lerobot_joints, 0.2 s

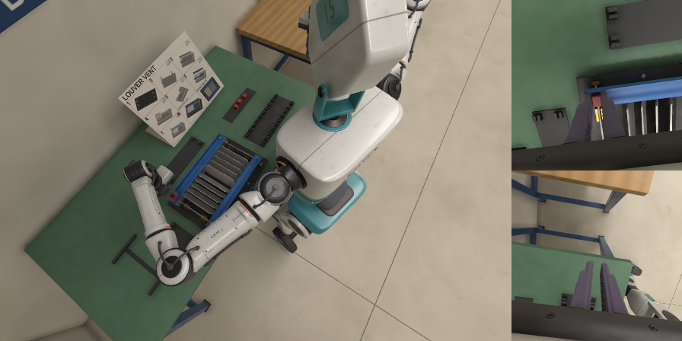R joints 129 64 -123 101 -74 90 106, 437 -371 155, 0 -1 -100, -96 -27 0, 13. L joints 106 91 -105 106 -90 91 30, 360 494 68, 1 1 -100, 27 -96 -1, 15. Torso joints 361. Base. Camera -95 371 929, 33 -21 -92, -67 -74 -7
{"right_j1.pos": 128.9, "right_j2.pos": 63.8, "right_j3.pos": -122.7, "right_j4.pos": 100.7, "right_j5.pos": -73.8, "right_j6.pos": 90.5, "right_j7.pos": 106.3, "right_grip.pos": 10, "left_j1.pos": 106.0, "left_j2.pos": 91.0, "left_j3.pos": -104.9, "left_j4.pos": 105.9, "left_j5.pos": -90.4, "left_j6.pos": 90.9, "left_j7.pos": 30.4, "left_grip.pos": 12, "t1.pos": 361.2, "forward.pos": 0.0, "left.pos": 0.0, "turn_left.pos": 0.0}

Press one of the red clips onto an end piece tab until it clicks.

{"right_j1.pos": 128.8, "right_j2.pos": 63.3, "right_j3.pos": -122.6, "right_j4.pos": 100.4, "right_j5.pos": -73.6, "right_j6.pos": 90.5, "right_j7.pos": 106.4, "right_grip.pos": 10, "left_j1.pos": 104.9, "left_j2.pos": 90.9, "left_j3.pos": -105.9, "left_j4.pos": 105.5, "left_j5.pos": -90.6, "left_j6.pos": 89.1, "left_j7.pos": 30.1, "left_grip.pos": 0, "t1.pos": 360.4, "forward.pos": 0.0, "left.pos": 0.0, "turn_left.pos": 0.0}
